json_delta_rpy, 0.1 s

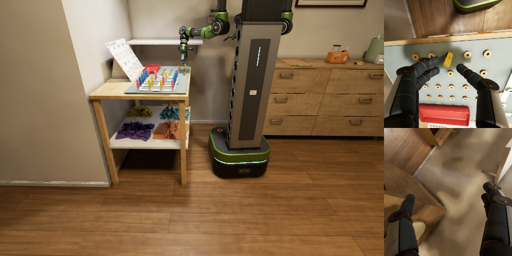R 391 36 968, 61 32 -73, 44 63 64, 126, tips 0 -75 146, 12 74 147, -12 74 147. L 265 453 847, 10 -4 -99, -96 26 -10, 32, tips 0 25 146, 12 -24 147, -12 -24 147. Base. Camera -1490 520 1188, 88 -7 -48, -7 -100 0

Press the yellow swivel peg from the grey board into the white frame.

{"left": {"position": {"x": -0.2, "y": 0.1, "z": -3.8}, "rotation": {"roll": 0.2, "pitch": -0.1, "yaw": -0.1}}}
